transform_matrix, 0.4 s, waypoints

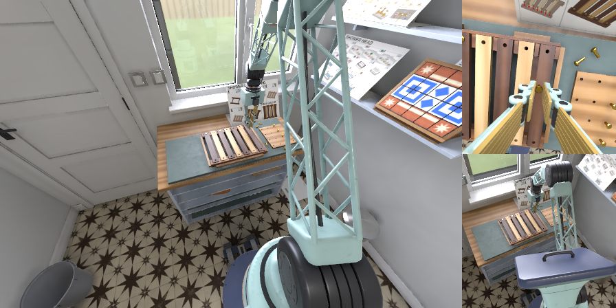R 825 -205 119, -1 -1 -100, 0 -100 1, 14. Camera 55 185 749, 64 -21 -74, -32 -95 0
matrix: 1.000 0.002 -0.014 0.825 0.002 -1.000 -0.012 -0.205 -0.014 0.012 -1.000 0.119; gripper: 0.014

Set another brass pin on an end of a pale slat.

matrix: 1.000 0.003 -0.004 0.887 0.003 -1.000 0.000 -0.101 -0.004 0.000 -1.000 0.119; gripper: 0.000
